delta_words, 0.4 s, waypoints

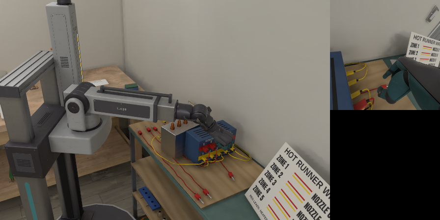R 288 882 1259, 11 95 28, 93 0 -38, 11, tips 15 27 122, 15 68 123, 6 36 87, -8 31 79, -18 32 70. Base. Camera 1884, 1 48 88, 100 -1 0

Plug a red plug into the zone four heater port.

R right 14 down 4 near 12 tipnear 1 cw 25 open 1t500500500i500500500m500499499r500500500l500500500 B500500500
